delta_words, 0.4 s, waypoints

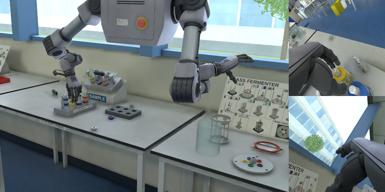R 469 273 1458, 82 50 27, 47 -87 15, 96, tips 15 -12 123, 26 105 124, 5 106 125, -16 106 122, -40 102 103. L -417 534 1788, 0 100 0, -55 0 83, 46, tips 15 -16 124, 23 -77 125, 5 -77 125, -11 -40 66, -27 -37 59. Base. Camera 1425, 1 27 96, 100 -3 0

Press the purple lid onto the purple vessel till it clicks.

R right 0t500500500i500500500m500500500r500500500l500500500 L right 42 up 40 near 14 ccw 8 open 1t500500500i500500500m500500500r500500500l500500500 B500501500
